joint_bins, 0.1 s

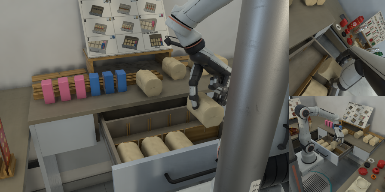R joints 4 -7 124 -55 91 63, 395 -108 185, -25 18 -95, 0 -98 -18, 58, tips 21 26 177, 33 106 178, 9 106 178, -14 59 83, -31 58 75. Torso joints 390. Base. Camera -231 335 583, 85 -30 -44, -34 -94 -1

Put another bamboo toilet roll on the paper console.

127 134 117 126 135 123 80 128 128 128 128 128 128 128 128 128 128 128 128 128 128 128 128 128 128 128
